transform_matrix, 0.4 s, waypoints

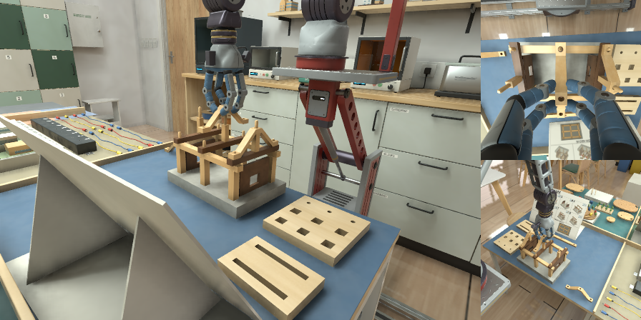R 594 -31 223, -1 2 -100, 0 100 2, 11, tips 18 -13 146, 18 14 146, -18 14 146, -18 -14 145. Base. Camera 1093 470 356, -70 -62 -36, -67 74 3
matrix: -1.000 0.004 -0.007 0.594 0.004 1.000 0.019 -0.031 0.007 0.019 -1.000 0.223; gripper: 0.011; thumb: 0.018 -0.013 0.146; index: 0.018 0.014 0.146; middle: -0.018 0.014 0.146; ring: -0.018 -0.014 0.145
base: 0.000 0.000 0.000

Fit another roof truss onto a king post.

matrix: -1.000 0.004 -0.007 0.594 0.004 1.000 0.019 -0.031 0.007 0.019 -1.000 0.218; gripper: 0.000; thumb: 0.018 0.012 0.132; index: 0.018 -0.022 0.124; middle: -0.018 -0.022 0.124; ring: -0.018 0.020 0.125
